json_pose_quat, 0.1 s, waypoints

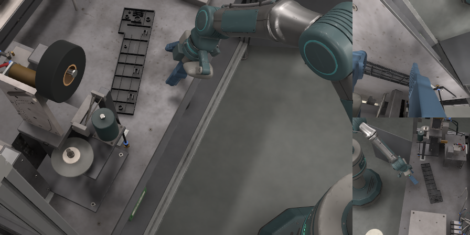R 661 -165 849, 36 28 -89, -51 86 6, 90. Camera 329 428 1968, 22 -39 -89, -90 -43 -3
{"arm": {"position": [0.661, -0.165, 0.849], "rotation": [0.218, -0.250, 0.939, 0.092], "gripper": 0.090}}

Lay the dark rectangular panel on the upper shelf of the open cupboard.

{"arm": {"position": [0.746, -0.141, 0.859], "rotation": [0.315, -0.333, 0.881, 0.120]}}
